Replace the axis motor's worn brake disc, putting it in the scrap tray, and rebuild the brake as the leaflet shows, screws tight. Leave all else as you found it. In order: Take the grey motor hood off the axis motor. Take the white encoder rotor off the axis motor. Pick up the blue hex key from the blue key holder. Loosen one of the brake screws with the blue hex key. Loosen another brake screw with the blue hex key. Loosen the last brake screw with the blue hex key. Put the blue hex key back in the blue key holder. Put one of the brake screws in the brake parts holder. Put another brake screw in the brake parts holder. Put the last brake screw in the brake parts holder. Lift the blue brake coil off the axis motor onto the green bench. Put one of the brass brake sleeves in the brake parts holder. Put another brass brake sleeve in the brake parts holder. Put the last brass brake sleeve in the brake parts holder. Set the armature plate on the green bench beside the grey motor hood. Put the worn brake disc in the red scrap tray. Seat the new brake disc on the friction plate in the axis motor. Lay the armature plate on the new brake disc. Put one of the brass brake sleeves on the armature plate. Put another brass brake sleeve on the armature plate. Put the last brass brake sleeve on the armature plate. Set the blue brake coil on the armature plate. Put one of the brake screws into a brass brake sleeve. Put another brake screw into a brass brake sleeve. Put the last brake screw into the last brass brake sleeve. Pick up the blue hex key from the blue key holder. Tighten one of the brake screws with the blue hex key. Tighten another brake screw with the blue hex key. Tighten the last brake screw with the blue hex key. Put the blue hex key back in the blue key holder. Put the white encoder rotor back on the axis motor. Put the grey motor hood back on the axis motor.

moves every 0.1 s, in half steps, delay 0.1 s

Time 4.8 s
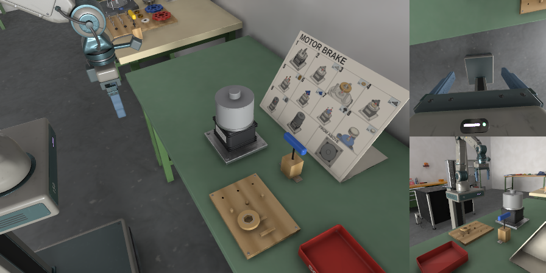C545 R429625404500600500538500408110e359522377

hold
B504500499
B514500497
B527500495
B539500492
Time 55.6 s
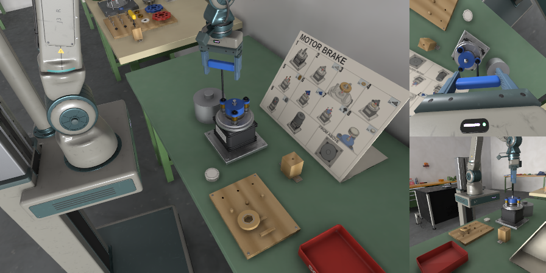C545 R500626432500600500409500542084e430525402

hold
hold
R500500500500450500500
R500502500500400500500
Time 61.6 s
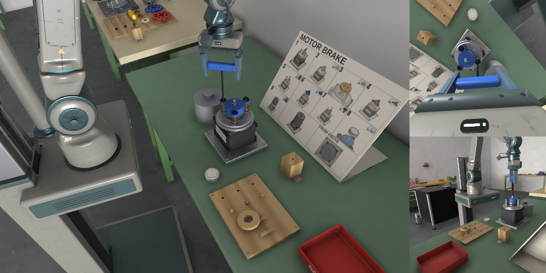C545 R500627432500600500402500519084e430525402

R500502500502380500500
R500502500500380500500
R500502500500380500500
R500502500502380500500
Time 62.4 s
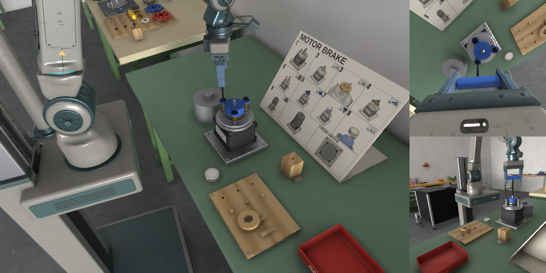C545 R500627432501600500504500400084e431525399

R500502500500382500500
R498502500500380500500
R498502500500380500500
R500502500500380500500
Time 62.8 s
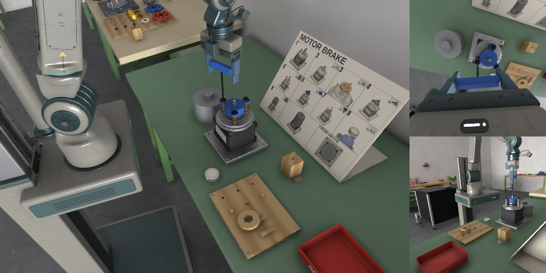C545 R500627432500600501580500441084e432525397

R500502498500380500500
R500502498500382500500
R500502500500382498500
R500502500500382498500
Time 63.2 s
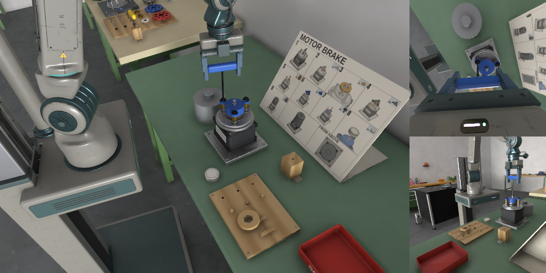C545 R500627432500600500597500526084e434525395

R500500500500380498500
R500500500500380498500
R500500500500382498500
R500500500500382498500
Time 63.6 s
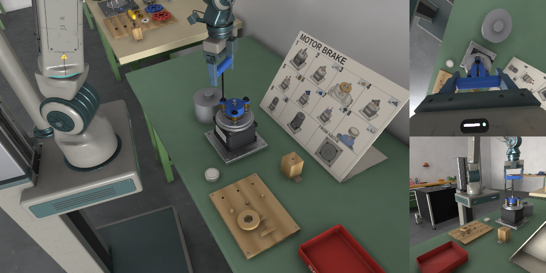C545 R500627432500600500540500592084e434526393

R500498500502392500500
R500492500502452500500
R500484500500522500500
R500484500500574500500
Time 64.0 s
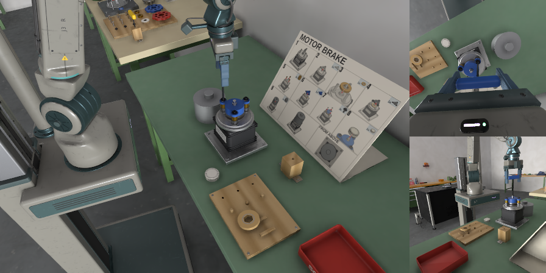C545 R500626431500600500489500599084e435526391

R500494500500602500500
R502500498498612502500
R500500500498614502500
R500500500500614502500
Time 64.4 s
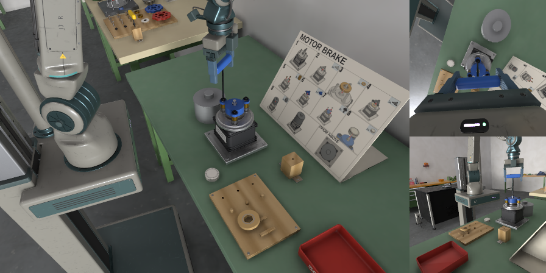C545 R500624431500600500560500580084e433525393

R500500500500614500500
R500500498498614500500
R500500500498614502500
R500500500500614502500
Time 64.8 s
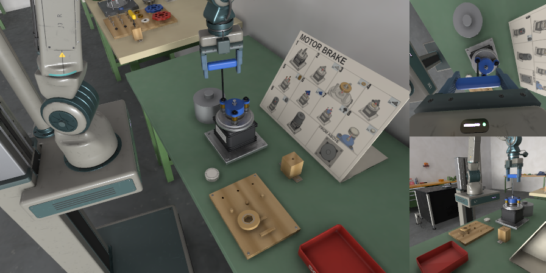C545 R500624431500600500600500507084e432525395

R500500500500614500500
R500500500500614500500
R500498500500616502500
R500498500500616502500
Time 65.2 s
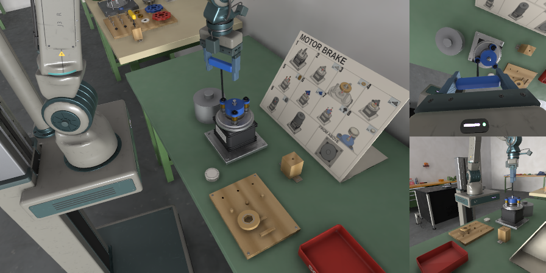C545 R500624432500600500570500429084e431525397

R500500500500614500500
R498500500498614500500
R498500500498614502500e500500500
R500500500500614500500
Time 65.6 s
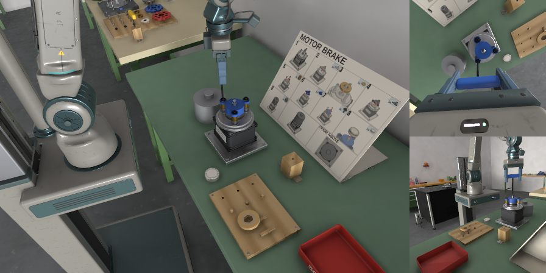C545 R500624432500600500491500400084e431525399

R500500498500614500500
R498498500500614500500
R500498502500616500500
R500500500500616500500
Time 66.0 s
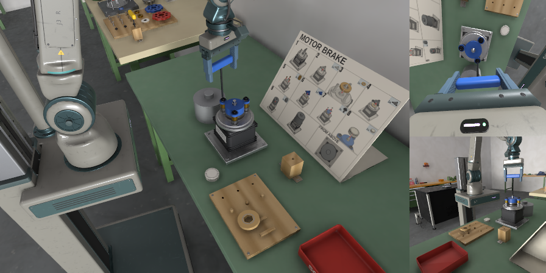C545 R500624432500600500419500442084e430525399

R500500500500614500500
R500502500500614500500
R500504500500606500500
R500510500500566500500
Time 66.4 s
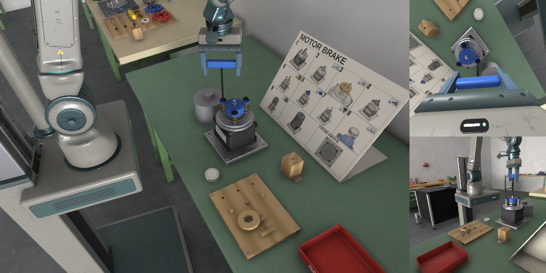C545 R500624432500600500403500524084e430525401

R500512500500524500500
R500510500
R500504500500500500500
hold
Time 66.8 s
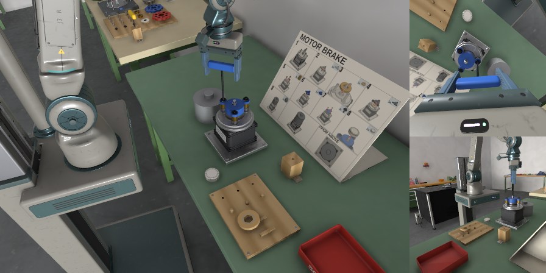C545 R500626432500600500409500542084e430525401

hold
R500502500500450500500
R500502500500400500500
R500502500500382500500
R500502500502382500500
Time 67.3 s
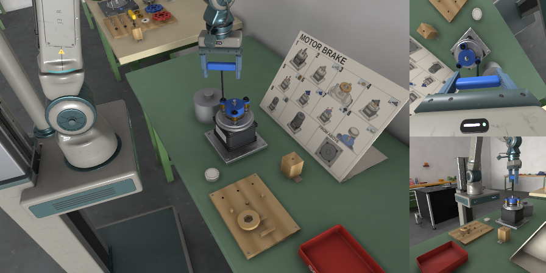C545 R500626432501600500400501508084e430525401

R500502500502382500500
R500502500500380500500
R500502500500380500500
R500502500500382500500
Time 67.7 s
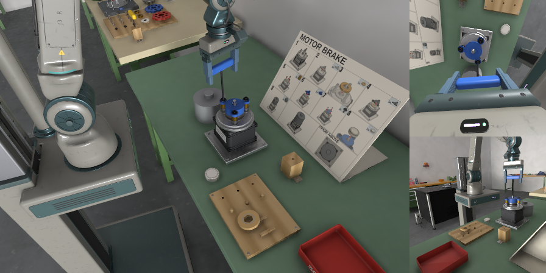C545 R500626431501600500431501427084e431525400

R500502500500382500500
R500502500500380500500
R500502500500380500500
R500502500500380500500
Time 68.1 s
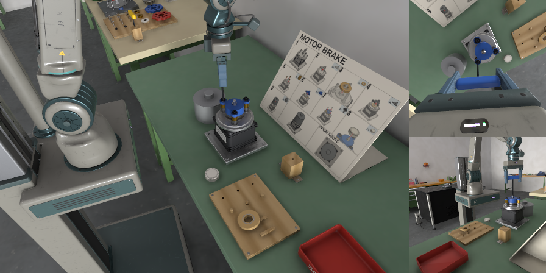C545 R500626432500600501513500401084e432525398

R500502500500380500500
R498502500500380500500
R498502500500382500500e508502485
R500502500500382500500
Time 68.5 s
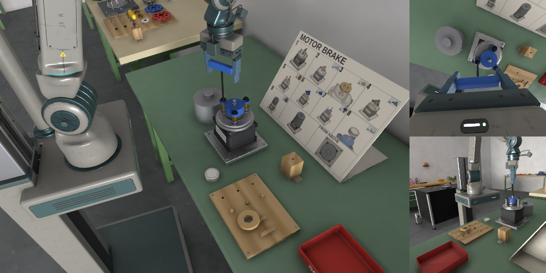C545 R500626432500600501585500448084e433525397

R500502498500382500500
R500500500500380498500
R498500500500380498500
R500500500500382498500
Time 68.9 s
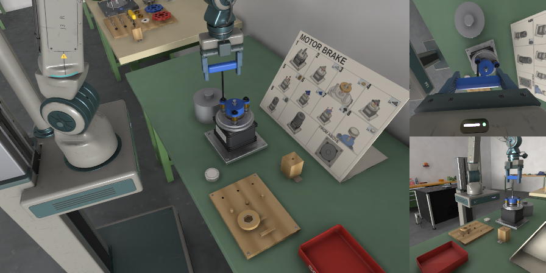C545 R500626432500600500594500534084e434525394

R500500500500382498500
R500500500500382498500
R500500500500382498500
R500500500502390500500
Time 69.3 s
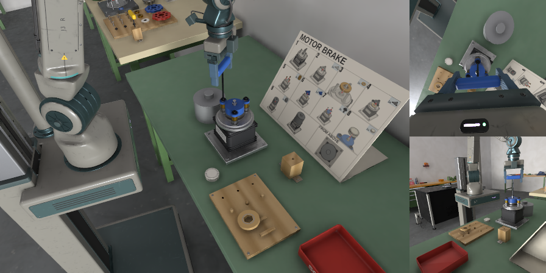C545 R500626432500600500533500594084e435526391

R500500500502432500500
R500500500500476500500
hold
hold
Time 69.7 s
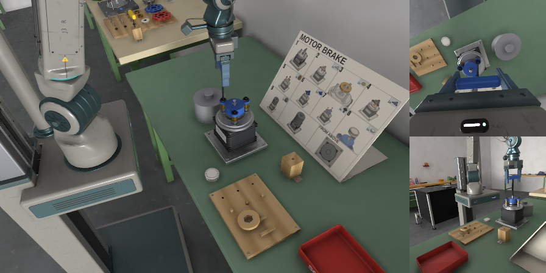C545 R500626432500600500481500598084e436526390

R500490500502500500500
R500482500502508500500
R500478500500548500500
R500484498498590500500
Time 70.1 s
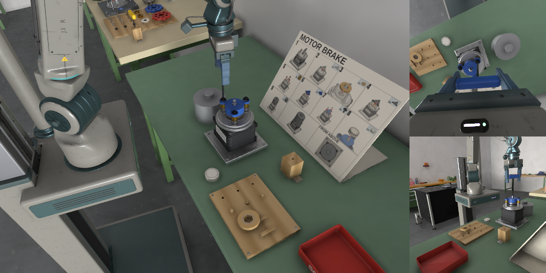C545 R500625432500600500483500599084e435526390

R502486498498610502500
R500484498500612502500
R503486496500612502500
R505490493500614500500
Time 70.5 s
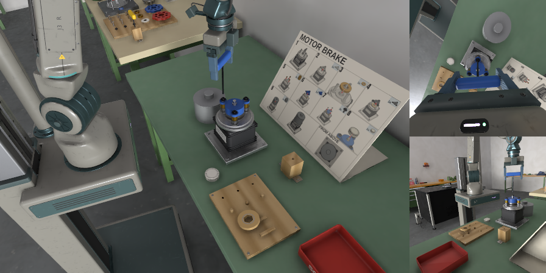C545 R500621431500600500555500584084e432525392

R506492489498614500500
R506494485498614502500
R509494483500612502500
R511496481500612502500
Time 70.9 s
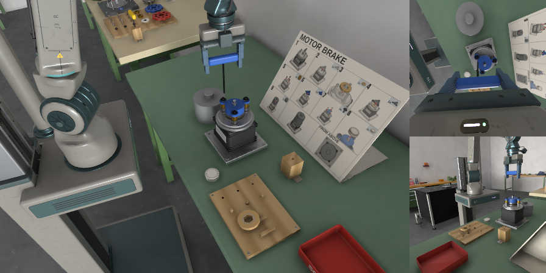C545 R501619429500600500599500513084e430524394

R509494481500614500500
R509496481500614500500
R509496481500614502500
R509496481500614502500
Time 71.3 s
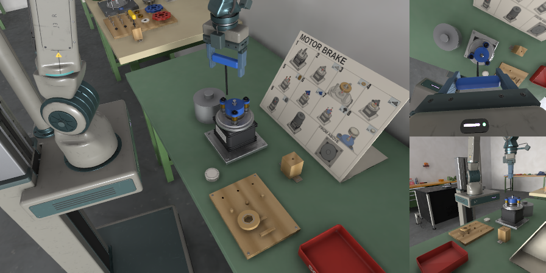C545 R503618425500600500575500434084e430524394

R509498483498612500500
R509498483498612500500
R508498485500614500500e505502495
R508502485500614500500
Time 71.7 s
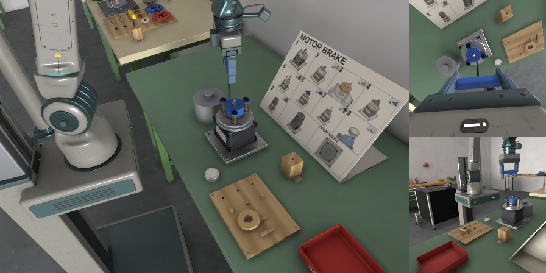C545 R505617421500600500499500400084e430524395

R506506485500614500500
R506508489500612500500
R506508489500612502500
R505508491500614502500
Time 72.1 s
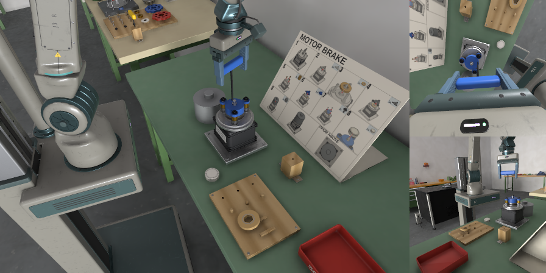C545 R507618418500600500424500435084e431525395

R503508492500614500500
R501510494498614500500
R501510496498614500500
R503510496500614500500
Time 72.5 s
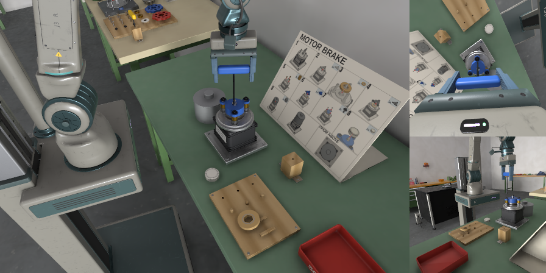C545 R508620417500600500401500515084e432525396

R502508498500614500500
R500510498500606500500
R500514500500566500500
R498516500
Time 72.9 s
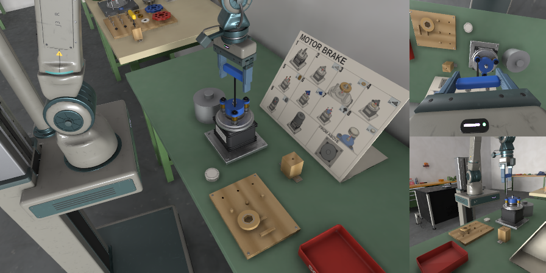C545 R508623416500600500445500583084e432525398

R500512500
R500504500498500500500
hold
R500498500500500500500
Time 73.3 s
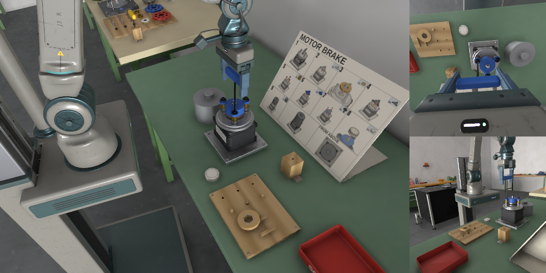C545 R508625416500600500454500589084e433526398

R500500500
R500508500
R498514500
R498510500
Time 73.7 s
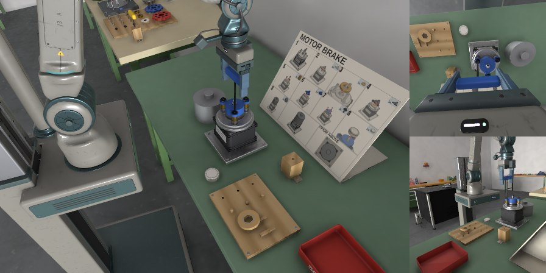C545 R508626416500600500454500589084e434526398

hold
hold
R500502500500482500500
R500502500500460500500
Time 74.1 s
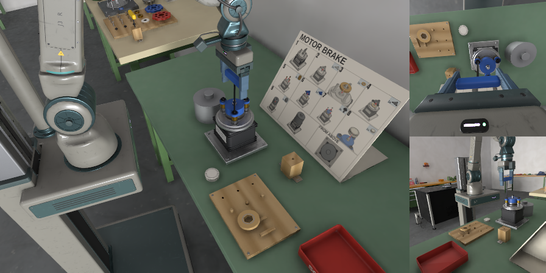C545 R508627416500600500454500589084e434526398

R500502500502446500500
R502502500502436500500
R502502500500412500500
R502502500500392500500
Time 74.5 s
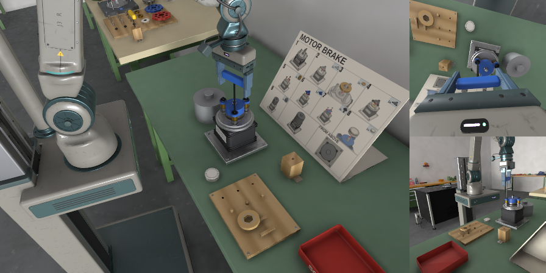C545 R508627416501600500426500567084e434526398

R502502500500386500500
R502502502500386500500e506502485
R500502502500388500500
R500502502502388500500
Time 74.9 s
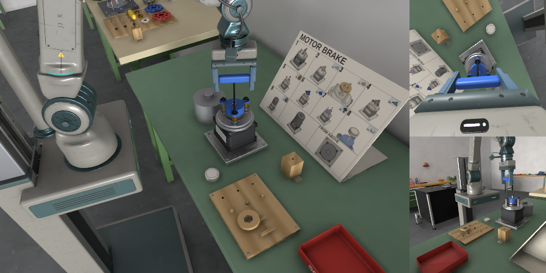C545 R508627416500600500400500492084e435526396

R500502502502388500500
R500502502502388500500
R500502502502388500500
R500502502502388500500
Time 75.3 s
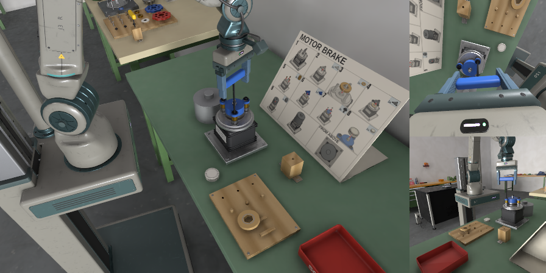C545 R508627416500600500439500420084e435526393

R500502502500388500500
R498502502500388500500
R498502500502388500500
R498502500502388500500
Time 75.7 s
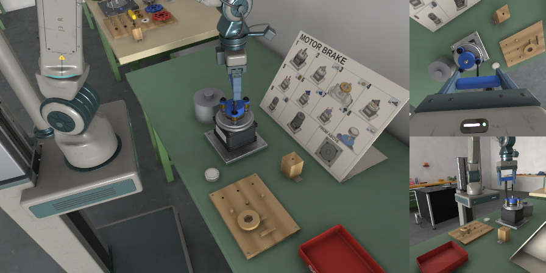C545 R508627416501600499519499402084e436526392

R498502500500388500500
R498502500500390500500
R500500500500390502500
R500500500500388500500
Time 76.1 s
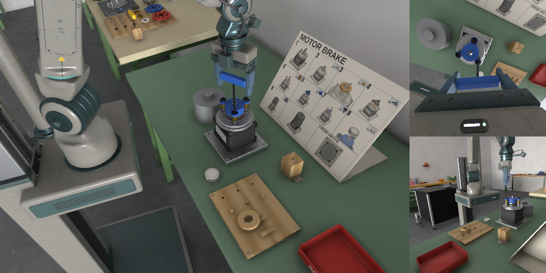C545 R508627416501600500586499449084e436526389

R498500500500388500500e507502479
R498500500500390498500
R500500498500390500500
R500500498500388500500
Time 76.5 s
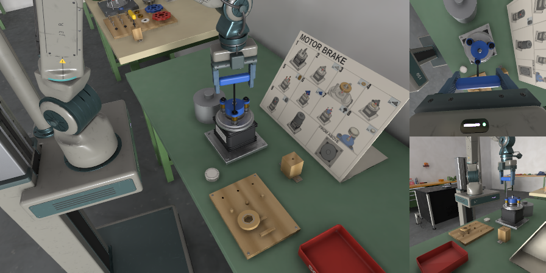C545 R508627416501600500596499529084e437527386

R500500500500388500500
R500500500500390498500
R500500500502390498500
R500498500502400498500
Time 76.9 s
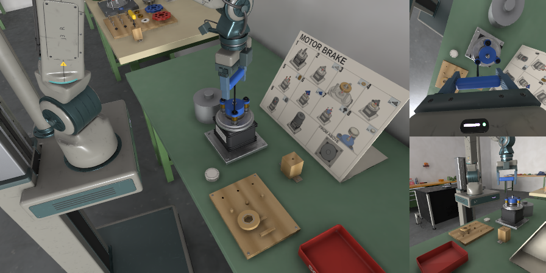C545 R508627416500600499542500591084e439528382

R500490500500456500500
R500484500500524500500
R500486500500574500500
R500494500500602500500
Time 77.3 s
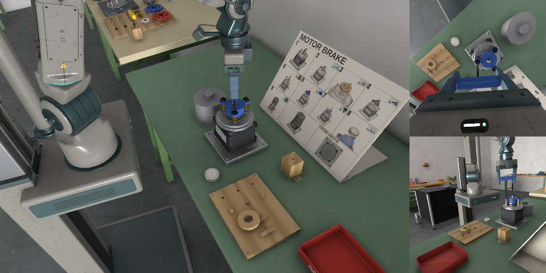C545 R508625416500600500511500599084e438528380

R500500500500612502500
R500500500500614502500
R500500500498614502500
R500500500498614502500
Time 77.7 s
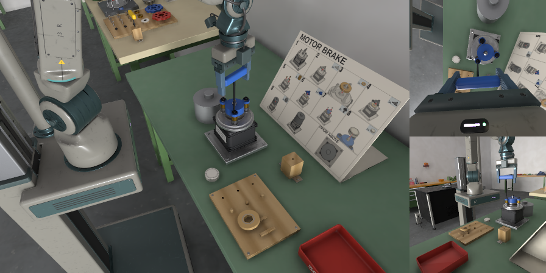C545 R508625416500600500579500561084e436526385

R500500500500614502500
R500500500500614500500
R500500500500614500500e499500506
R500500500500614502500
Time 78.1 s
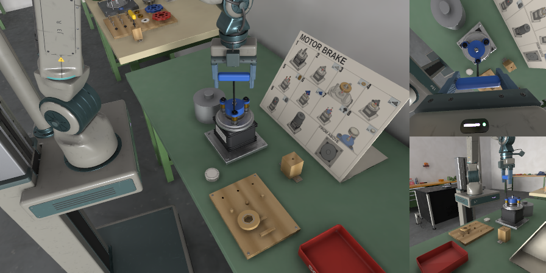C545 R508625416500600500598500479084e435526388

R500500500500614502500
R500498502500614502500
R500498502500614502500
R502500498500614502500
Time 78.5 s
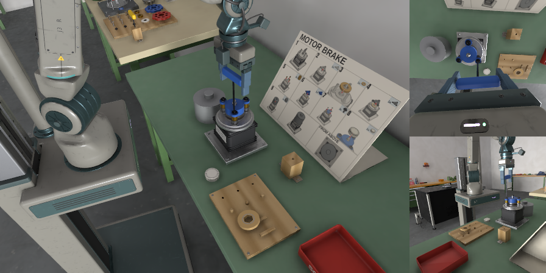C545 R508625416500600500548500412084e435526390

R502500498498616500500
R500500500498616500500
R498500502500614500500
R500500500500614500500
